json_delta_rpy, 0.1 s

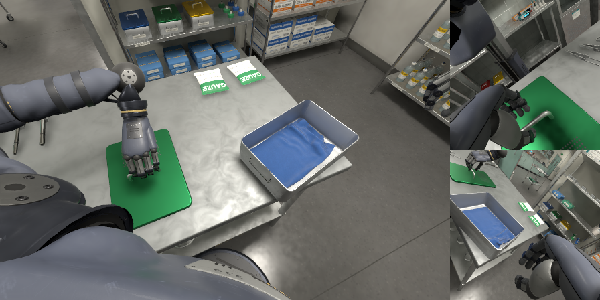R 601 -301 219, -2 10 -99, 27 96 10, 18, tips 15 30 124, 21 63 126, 4 64 125, -13 64 121, -27 66 109. L 270 339 69, -15 6 -99, 80 60 -9, 30, tips 15 -25 124, 21 -69 125, 4 -70 126, -13 -69 121, -28 -72 109. Camera 116 27 539, 51 21 -83, 38 -93 0

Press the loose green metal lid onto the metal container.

{"right": {"grip": 0.20}, "left": {"position": {"x": -1.0, "y": 0.2, "z": -7.3}}}
